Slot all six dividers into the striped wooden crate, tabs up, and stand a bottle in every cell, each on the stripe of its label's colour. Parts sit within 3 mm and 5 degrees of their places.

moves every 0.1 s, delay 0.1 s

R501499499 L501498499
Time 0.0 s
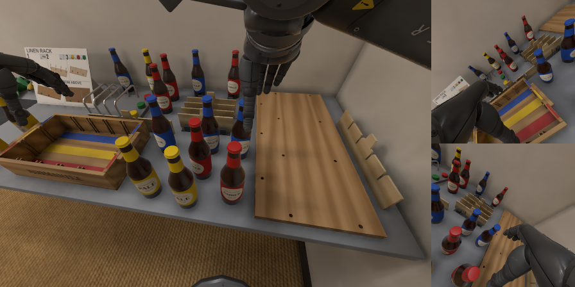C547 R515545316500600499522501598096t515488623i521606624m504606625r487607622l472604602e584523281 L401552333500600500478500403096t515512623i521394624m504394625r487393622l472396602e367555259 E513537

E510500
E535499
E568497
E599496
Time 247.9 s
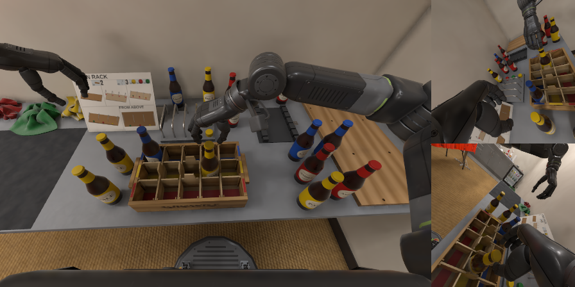C553 R497591323496600504400496503042t515519624i521576626m504575626r487576622l472578610e598550305 L406569342507600505418509443040t515481625i521426625m504426626r487425622l472424610e366548257 E500552

R534483499499507499500
R545489498498509498500
R552494499498510498500
R553496499498510498500e536497467
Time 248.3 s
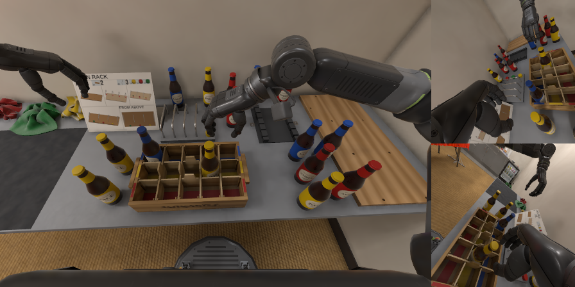C553 R506584323497600504401497510042t515519624i521576626m504575626r487576622l472578610e607548298 L406569342507600505418509443040t515481625i521426625m504426626r487425622l472424610e366548257 E500552

R553497499498510498500
R552497499498510498500
R552498499499510499500
R552500499499509499500t500499500e527500459
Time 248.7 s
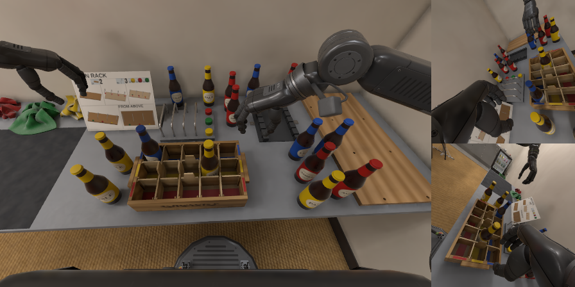C553 R529582323500600501403500526042t515519624i521576626m504575626r487576622l472578610e621546284 L406568342507600505418509443040t515481625i521426625m504426626r487425622l472424610e366548257 E500552

R553500499500509500500
R553500499500509500500
R552502499500509499500
R552501499499509499500m500501500l500501499
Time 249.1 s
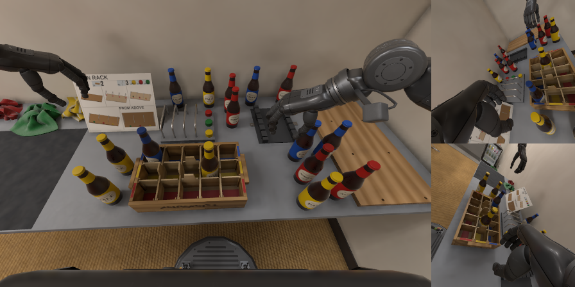C552 R549583323500600501407500538043t515518624i521576626m504575626r487576622l472578610e631549268 L406570342507600505418509443040t515481625i521426625m504426626r487425622l472424610e366548257 E500552

R553500500499509500500
R553501500500509500500
R552503500500509500500
R549506499500509499500
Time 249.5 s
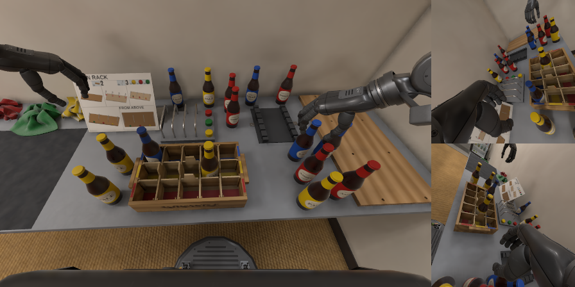C552 R570584323500600501413500549043t515518624i521576626m504576626r487576622l472579609e636550252 L406569342507600505418509443040t515481625i521426625m504426626r487425622l472424610e366548257 E500552

R538510500500507499500
R525515500500504500500
R512520500
R504521501
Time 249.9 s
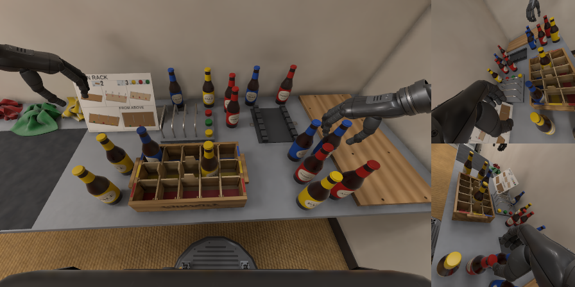C552 R584587323501600501418500557043t515518624i521576626m504576626r487576622l472579609e637550242 L406569342507600505418509443040t515481625i521426625m504426626r487425622l472424610e365548258 E500552

R501518500500500499500
R500513500
R500507500
hold
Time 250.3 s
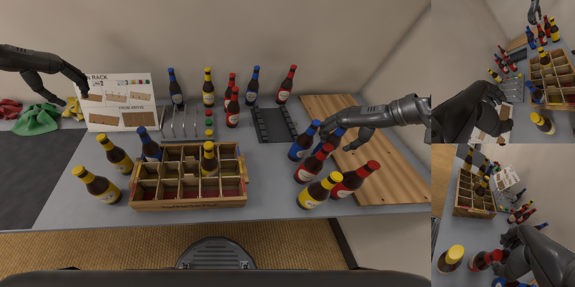C552 R586595323501600500418501557043t515518624i521576626m504576626r487576622l472579609e638550241 L406569342507600505418509443040t515481625i521426625m504426626r487425622l472424610e366548257 E500552

hold
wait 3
R499500501
hold
hold
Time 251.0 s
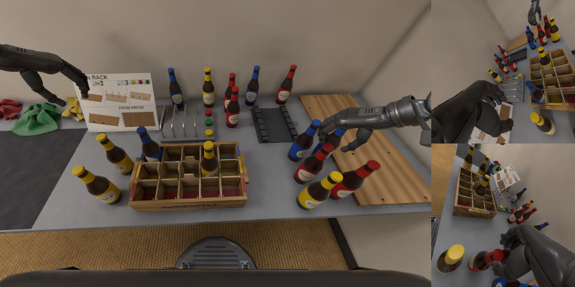C552 R586596323501600501418501557043t515518624i521576626m504576626r487576622l472579609e638551241 L406569342507600505418509443040t515481625i521426625m504426626r487425622l472424610e366548258 E500552

hold
hold
R500499500
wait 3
R500502501
R501505501
R501509500
R501511500
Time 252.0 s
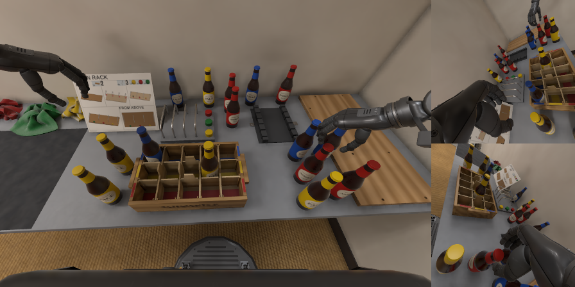C552 R586597323501600500418501557043t515518624i521576626m504576626r487576622l472579609e638551241 L406569342507600505418509443040t515481625i521426625m504426626r487425622l472424610e366548258 E500552

R501512501
R501512501
R501510501
R501507500
